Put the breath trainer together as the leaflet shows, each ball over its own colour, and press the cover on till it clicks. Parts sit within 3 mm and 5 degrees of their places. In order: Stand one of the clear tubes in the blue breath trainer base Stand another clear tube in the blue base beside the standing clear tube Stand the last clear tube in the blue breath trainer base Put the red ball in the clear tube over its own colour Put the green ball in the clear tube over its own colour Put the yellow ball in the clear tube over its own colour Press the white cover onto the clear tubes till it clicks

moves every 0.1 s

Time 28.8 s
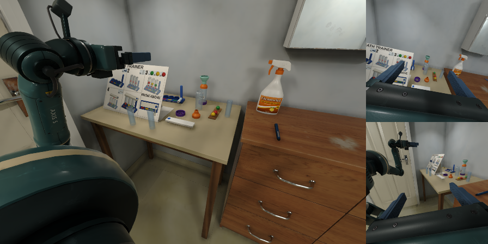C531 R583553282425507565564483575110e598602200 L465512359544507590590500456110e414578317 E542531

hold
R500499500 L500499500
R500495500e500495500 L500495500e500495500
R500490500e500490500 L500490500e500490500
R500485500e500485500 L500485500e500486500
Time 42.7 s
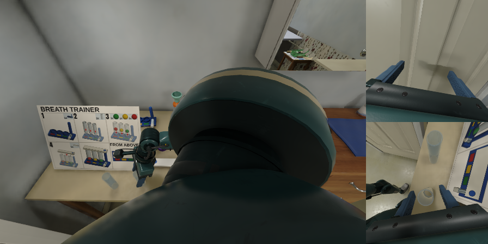C545 R455642306464591482455500589056e550598322 L385506153401507516516500599110e439572116 E435546

R500500500500500500460
R500500500500500500460
R500500500500500500460
R500500500500500500466
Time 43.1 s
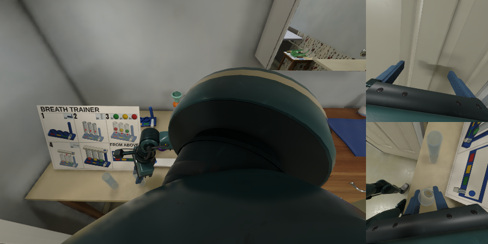C545 R455642306464591482455500589031e550598322 L385506153401507516516500599110e439572116 E435546

hold
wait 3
R501487502
R504475507500501500500
R512472521499504500500
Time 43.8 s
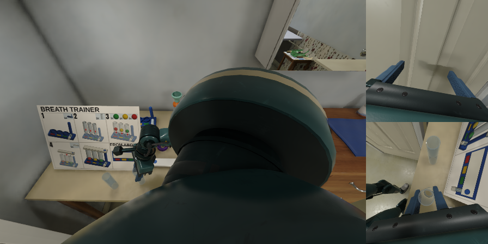C545 R455636307463591482456500590031e550596324 L385506153401507516516500599110e439572116 E435546

R520476534499508499500e522479511
R523479544499509500500e525477508
R521482548499510500500e523479506
R515483550500510501500e517483504
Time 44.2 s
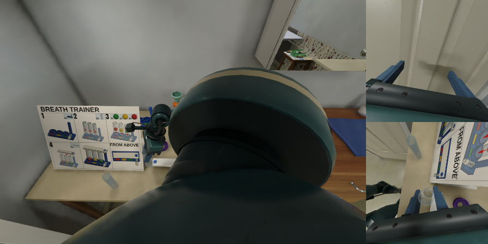C545 R464627324461591485467502594031e559587328 L385506153401506516516500599110e439572116 E435546

R509484551501509502500e510488504
R503485551502509503500e502493506
R497487551502509503500e495496508
R492491552502509503500
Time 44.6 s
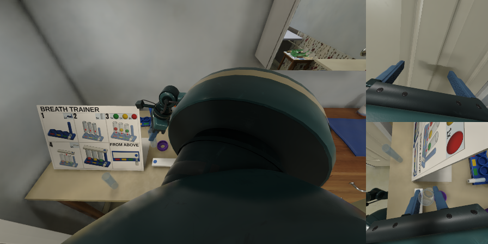C545 R466621346456590492480499598031e561583330 L385506153401507516516500599110e439572116 E435546

R489496553502510503500
R486503553502510502500
R483508552503510502500
R478510550503510501500
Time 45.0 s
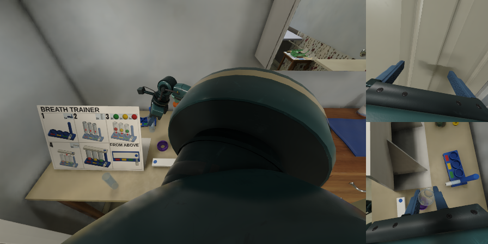C545 R460622368453588500494496600031e553583336 L385506153401507516516500599110e439572116 E435546

R474510548503510500500
R471508547504510499500e458505513
R470508545504510499500e455506510
R474510543505510498500e456504508
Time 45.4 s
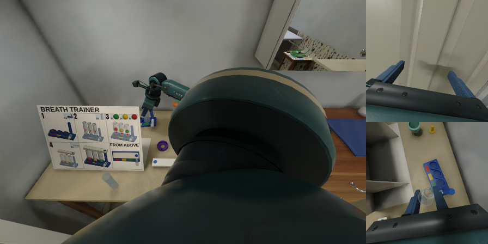C545 R448625388454588510508493599031e536584342 L385506153401507516516500599110e439572116 E435546

R481514541505510497500
R489518529504507498500
R496520515503504498500
R499514505
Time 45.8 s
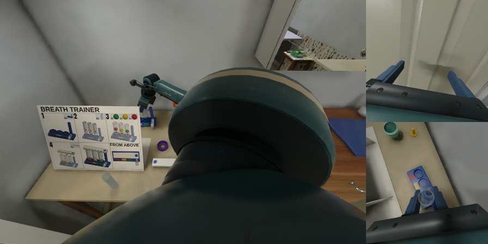C545 R443632400459589519518487598031e525585343 L385506153401507516516500599110e440572116 E435546

hold
R500500499500500500500
hold
hold
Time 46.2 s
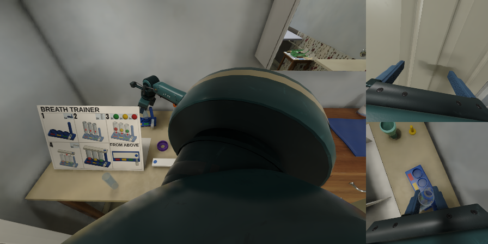C545 R443633400459589520518487597031e524585343 L385506153401507516516500599110e439572116 E435546

R501502498
R501505497
R500506498
R500506499
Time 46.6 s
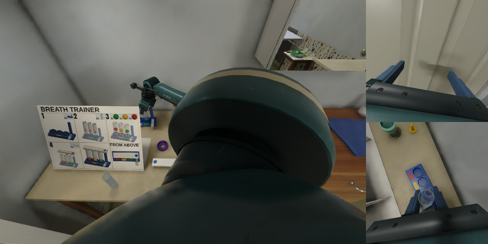C545 R443635399459589520518487597031e525586342 L385506153401507516516500599110e439572116 E435546

R500504498
R500504496498500500500
R500504499495500500500
R500505503493500500500
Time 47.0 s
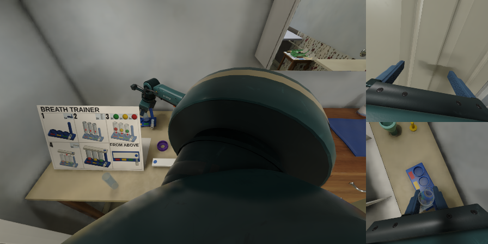C545 R443637399459590518519489598031e524586342 L385506153401507516516500599110e439572116 E435546

R500506504491500500500
R499505504492500499500
R499503503495500499500
hold
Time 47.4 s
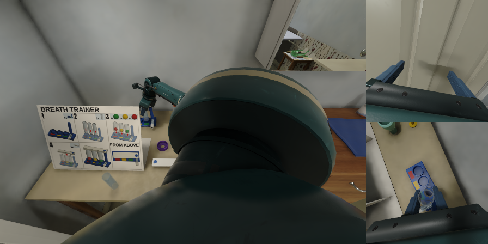C545 R443638401460591508518500598031e518584344 L385506153401507516516500599110e439572116 E435546

hold
hold
R500501500500500500515
R500501500500500500514
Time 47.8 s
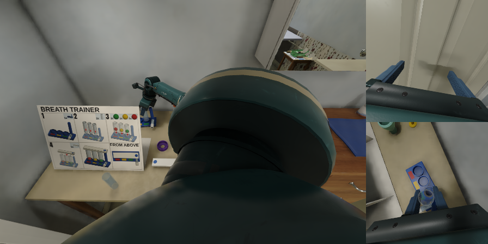C545 R443638401460591508518500598032e518584344 L385506153401507516516500599110e439572116 E435546

hold
hold
hold
hold
R500487500
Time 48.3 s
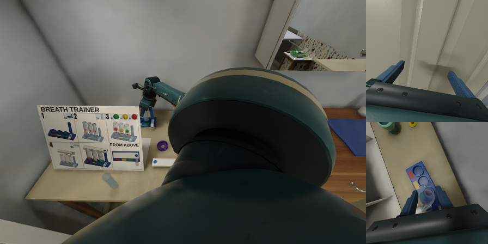C545 R443639401460591508518500598045e518584343 L385506153401507516516500599110e439572116 E435546

R500472500
R500458497
R498453491500499501505e509491507
R496450483499498501500e508492505
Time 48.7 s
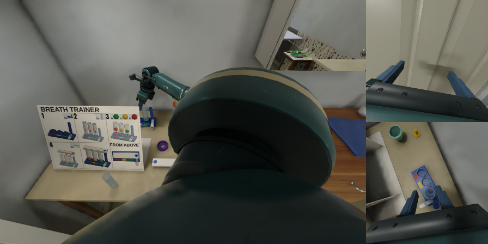C545 R443623399460591508518500598049e522581346 L385506153401507516516500599110e439572116 E435546

R495451477499497501500e507492505
R495454474500496500500e506492505
R494455472500497500500
R493456469499497501500
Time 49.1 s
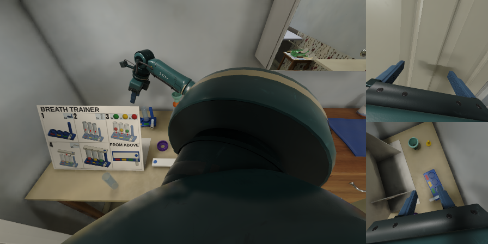C545 R441603388459591506514500599050e524577348 L385506153401507516516500599110e439572116 E435546

R492457465499496501500
R491461461499496501500
R491466457500496501505e491498501
R492475453500495501500e492501500
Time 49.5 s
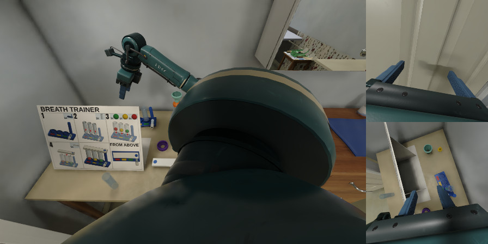C545 R437587372457590504509500600053e523575350 L385506153401507516516500599110e439572116 E435546

R492484448500495500500e498496502
R493496446500495500500e499498501
R493505446500494500500e497506497
R493518449500494500500e495515492
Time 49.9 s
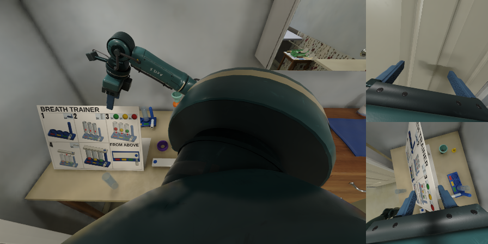C545 R435583350457590502501499600055e522575349 L385506153401507516516500599110e439572116 E435546

R493526453500494500503e496518489
R494534456499494500500
R494537459499495500500
R493539461499495500500
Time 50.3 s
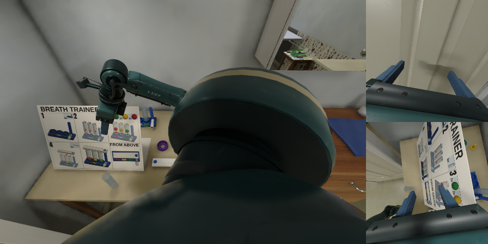C545 R432597331457590498493499600058e521583344 L385506153401507516516500599110e439572116 E435546

R493539462499495500500
R493539463499494500500
R492539464500495500503
R492540464500495500500
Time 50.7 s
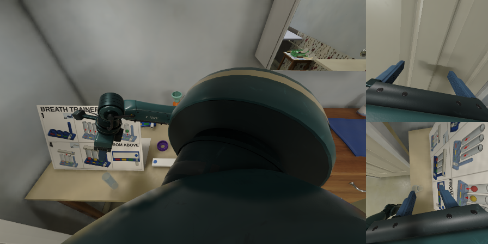C545 R429613316458590494486500599058e520591338 L385506153401507516516500599110e439572116 E435546

R494539465500495499500
R496531472500496500500
R497522480499497500500
R498512489
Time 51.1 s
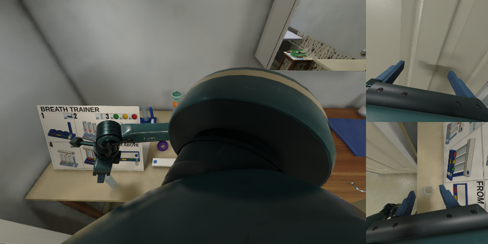C545 R427627304459591491480500598061e519597332 L385506153401507516516500599110e439572116 E435546

hold
hold
hold
hold
R499510502501500500500e502504495
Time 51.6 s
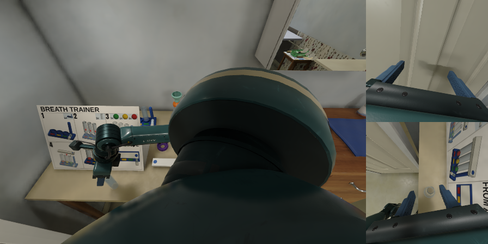C545 R427628303459591491480501598061e519597331 L385506153401507516516500599110e439572116 E435546

R497520502
R497525502
R498524502
R499522501
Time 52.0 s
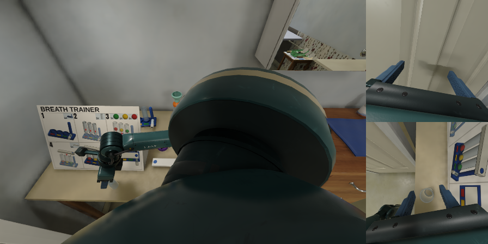C545 R426638304459591491480500598061e520600328 L385506153401507516516500599110e439572116 E435546

R499518500
R499511500
hold
hold
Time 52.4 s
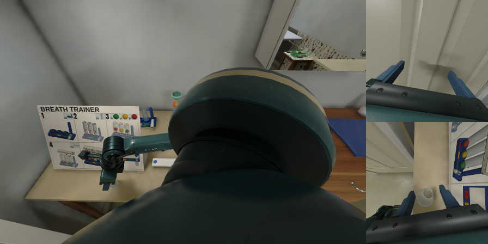C545 R425642304459591492479500598061e521600327 L385506153401507516516500599110e439572116 E435546

R500499500500501500460
R500500500500501500460
R500500500500500500460
R500500500500499500460
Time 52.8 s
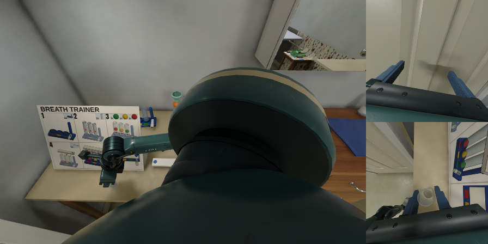C545 R425642304459591492480500598033e521601327 L385506153401507516516500599110e439572116 E435546

R500500500500500500462
hold
hold
hold
R500486502
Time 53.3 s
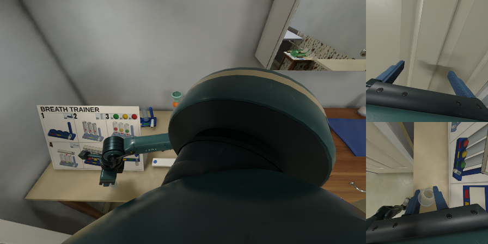C545 R425642304459591492480500598031e521601327 L385506153401507516516500599110e439572116 E435546

R499471505500500501500
R498458513501501502500
R499453519501501503500
R499450525501501504500
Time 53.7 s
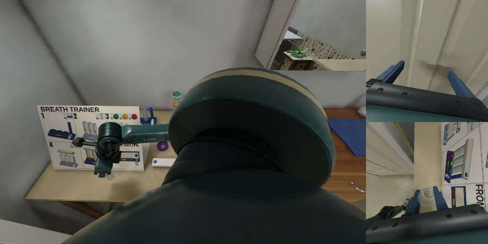C545 R425626308456589493481498598031e520596332 L385506153401507516516500599110e439572116 E435546

R498451529501502504500
R497453530500502504500e497484515
R497453530500501504500e496484514
R497453530501501504500
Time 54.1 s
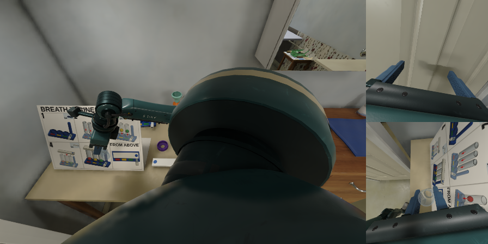C545 R424606321450587494483497599031e519589339 L385506153401507516516500599110e439572116 E435546

R497453532501501504500
R497454533501501504500
R497455534501501504500
R497454536501501503500
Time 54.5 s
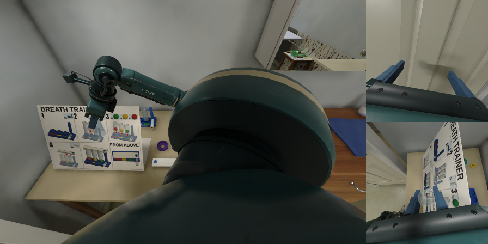C545 R423587334445584496485494599031e516581346 L385506153401507516516500599110e439572116 E435546

R498455537501501503500
R500460539502502503500e493481510
R502467543503502502500e495483508
R503483548503502501500e500486507
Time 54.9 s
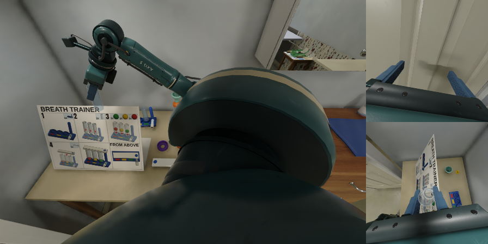C545 R423570351442582499487492599031e513572350 L385506153401507516516500599110e439572116 E435546

R504501552503502500500e506491505
R505521549503502498500
R506535543503501497500
R507544535503501497500
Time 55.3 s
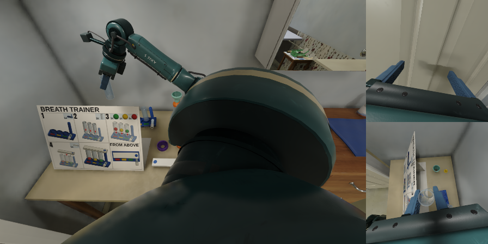C545 R424576371444583503489488599031e516570352 L385506153401507516516500599110e439572116 E435546

R507548531502501497500
R506549528501501496500
R506550526501501496500
R507551524501501496500e500513493
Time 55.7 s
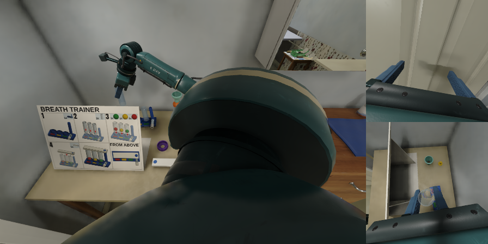C545 R427596383449586506489487599031e520574350 L385506153401507516516500599110e439572116 E435546

R508551523501501497500
R509552522501501496500
R509551521502502496500
R508545519502501496500
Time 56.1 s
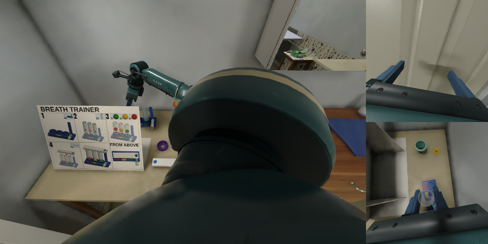C545 R431618393454588508490486599031e518578347 L385506153401507516516500599110e439572116 E435546

R506538516501501497500
R504531511501501498500
R502525505
R501515502
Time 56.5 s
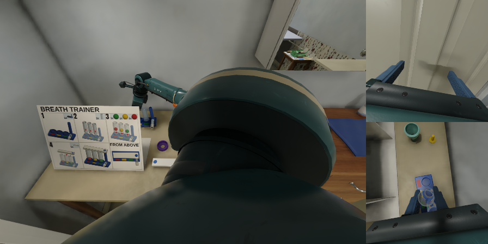C545 R432632397456590509490486598031e515581346 L385506153401507516516500599110e439572116 E435546

hold
hold
hold
R500501500
R500503500499500499500
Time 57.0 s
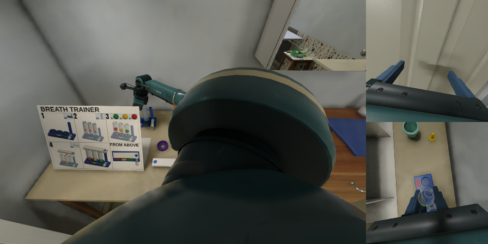C545 R432634398456590509491485598031e515581346 L385506153401507516516500599110e439572116 E435546

R500505500
R500505500
R500505498
R500504497498500500500
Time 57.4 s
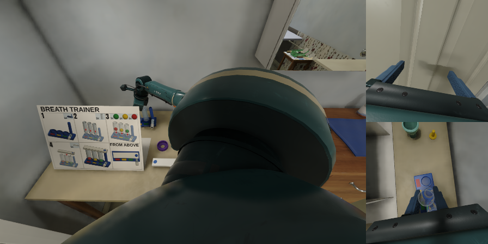C545 R432636397457590508490486599031e514581345 L385506153401507516516500599110e439572116 E435546

R500504500495500500500
R500504504493500500500
R499506505492500499500
R499506505492500499500
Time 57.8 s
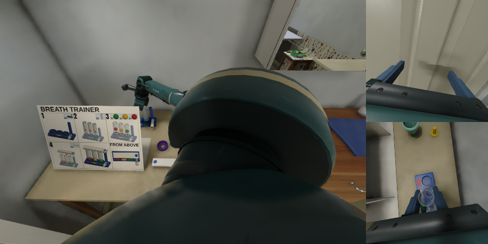C545 R432638398458591500490495599031e508579345 L385506153401507516516500599110e439572116 E435546

R499504503
hold
hold
R500501500500500500500
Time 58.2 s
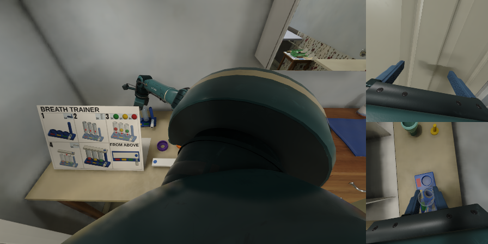C545 R432639399458591496490500600031e504578346 L385506153401507516516500599110e439572116 E435546

hold
R500501500500500500515
R500501500500500500514
hold
hold
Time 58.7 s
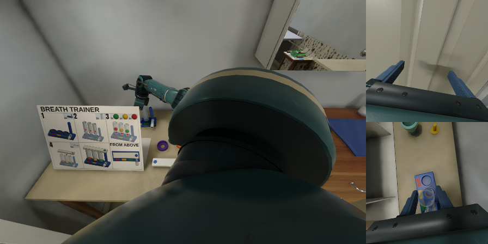C545 R432639399458591496490500600045e504578345 L385506153401507516516500599110e439572116 E435546

hold
hold
hold
R499500500e502495503
Re504491506
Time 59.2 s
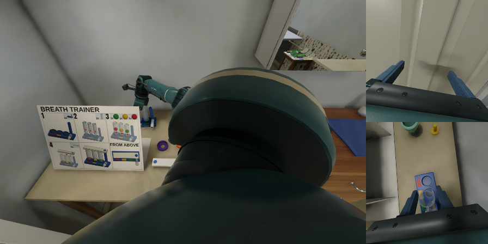C545 R432639399458591496490500600045e504577346 L385506153401507516516500599110e439572116 E435546

Re505490507
Re505490507
Re504490507
Re503489506
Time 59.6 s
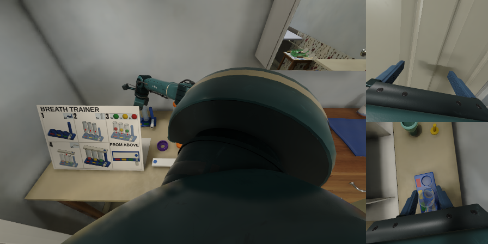C545 R432639399458591496490500600045e506573349 L385506153401507516516500599110e439572116 E435546

Re502489505
Re502489505
Re501490505
Re500490504
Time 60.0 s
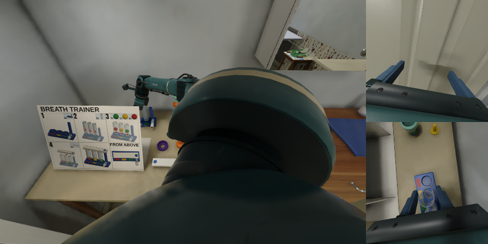C545 R432639399458591496490500600045e507568351 L385506153401507516516500599110e439572116 E435546

hold
hold
hold
R501485501e507490505
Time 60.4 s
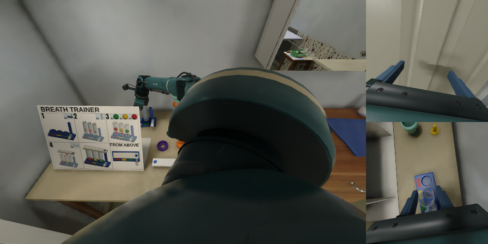C545 R432639399458591496490500600045e506567352 L385506153401507516516500599110e439572116 E435546

R502470502500501500504e515483509
R511461500500505500500
R522463496500509500500
R536471494500514500500
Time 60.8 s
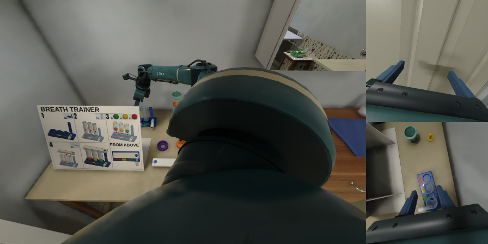C545 R438623399458591501500499600049e519559356 L385506153401507516516500599110e439572116 E435546

R545480492500518500500
R549486488499520500500
R548489483499520501500
R548494478500519500505
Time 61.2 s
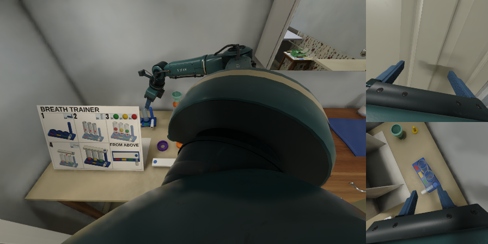C545 R458618393460591513528499596049e542546355 L385506153401507516516500599110e439572116 E435546

R548497474500519500504
R548499473499520500500
R547500475499520500500
R548501482499520500500
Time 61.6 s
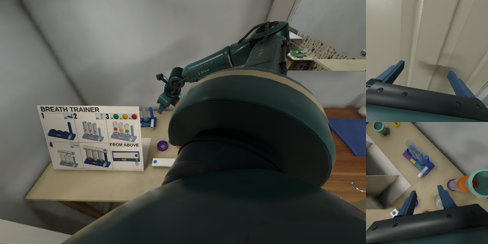C545 R478617383465591524554499584053e558531349 L385506153401507516516500599110e439572116 E435546

R551500490499520500506e524472481
R554500499500520500500
R556500505500520500507
R556503507500520500500
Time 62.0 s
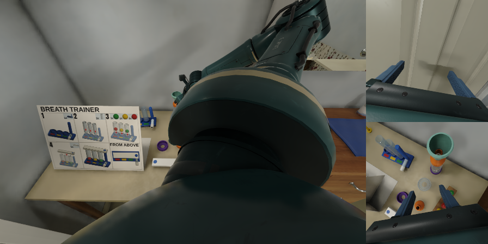C545 R501617383473591533576500565061e567520341 L385506153401507516516500599110e439572116 E435546

R553506506500520500500
R553510502500520500500
R552514498500520500500
R552517495500520500500
